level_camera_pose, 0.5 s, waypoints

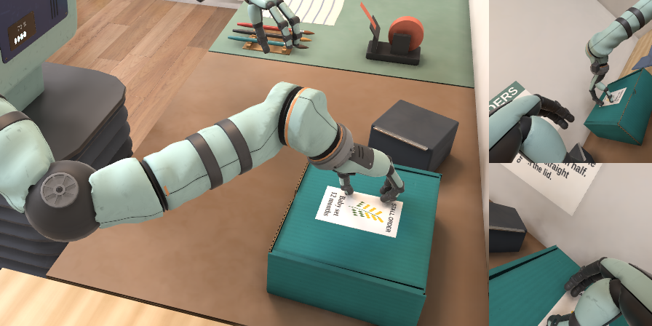R 180 544 602, 12 96 23, 98 -8 -16, 38, tips 14 15 105, 17 65 106, 3 66 105. L 58 439 864, 31 87 -39, -54 50 68, 60, tips 13 -3 105, 18 -75 106, 3 -76 105. Base. Camera 642, 0 63 78, 100 0 0
R545636401512596523598492484038t500500500i500500500m500500500 L514610466531587461446550568060t500500500i500500500m500500500 B500500500

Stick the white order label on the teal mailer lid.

R543636397512596523598492484044t498493500 L515610466531587461446550568060
